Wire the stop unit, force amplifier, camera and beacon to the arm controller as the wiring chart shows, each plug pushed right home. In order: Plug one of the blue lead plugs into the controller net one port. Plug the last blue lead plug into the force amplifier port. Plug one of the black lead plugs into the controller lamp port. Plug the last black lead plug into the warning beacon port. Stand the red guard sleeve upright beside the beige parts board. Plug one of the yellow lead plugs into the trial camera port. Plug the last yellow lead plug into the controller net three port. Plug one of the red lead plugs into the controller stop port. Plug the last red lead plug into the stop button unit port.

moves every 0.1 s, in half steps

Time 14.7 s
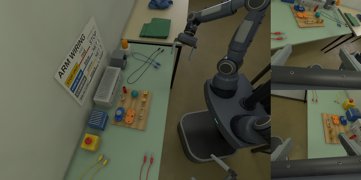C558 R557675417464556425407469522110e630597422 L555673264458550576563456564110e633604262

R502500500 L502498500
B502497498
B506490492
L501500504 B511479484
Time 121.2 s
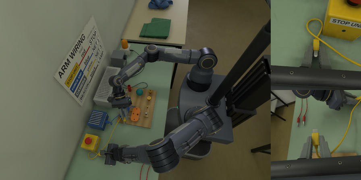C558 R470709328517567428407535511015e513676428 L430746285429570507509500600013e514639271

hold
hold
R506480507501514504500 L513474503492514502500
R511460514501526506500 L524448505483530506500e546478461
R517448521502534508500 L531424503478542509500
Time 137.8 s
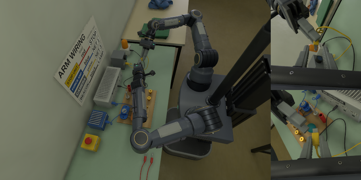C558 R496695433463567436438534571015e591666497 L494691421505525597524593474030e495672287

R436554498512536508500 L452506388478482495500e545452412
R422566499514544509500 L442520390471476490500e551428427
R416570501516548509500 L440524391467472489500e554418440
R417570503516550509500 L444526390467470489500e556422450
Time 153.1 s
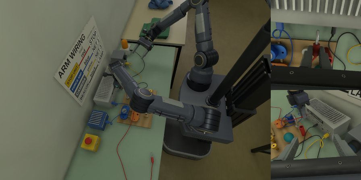C558 R487698447437545437429500571080e583621473 L458726394499600500522500597013e497647327

L501564496
L500564498
L500546500
L500526500
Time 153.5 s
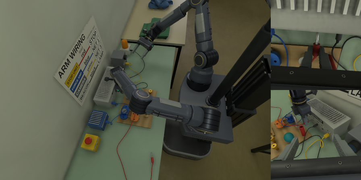C558 R487698447437545437429500571080e583621473 L457737394500600500522500597013e495654329

hold
L500502498
hold
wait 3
L501498496
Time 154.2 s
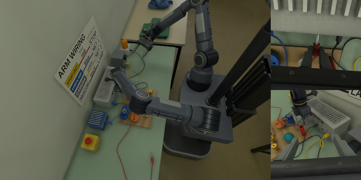C558 R487698447437545437429500571080e583621473 L457738394499600500522500597013e495655329

hold
L501498496
hold
hold
L498504498500500498500
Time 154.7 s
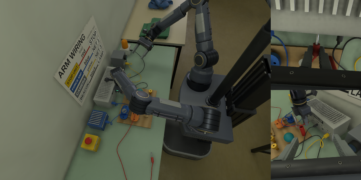C558 R487698447437545437429500571080e583621473 L457738393499600500522500597013e495655329

L493508497
L490506500
L488500501
L490498502
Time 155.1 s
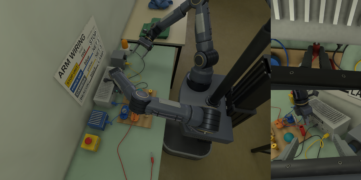C558 R487698447437545437429500571080e583621473 L455739394500600500522500597013e494657330

L490498500
L492498502
hold
hold
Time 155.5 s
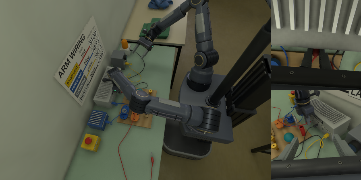C558 R487698447437545437429500571080e583621473 L453740394500600499522500598013e494658331

hold
L492498500502500500500
L482498502
L477498505
L475498506
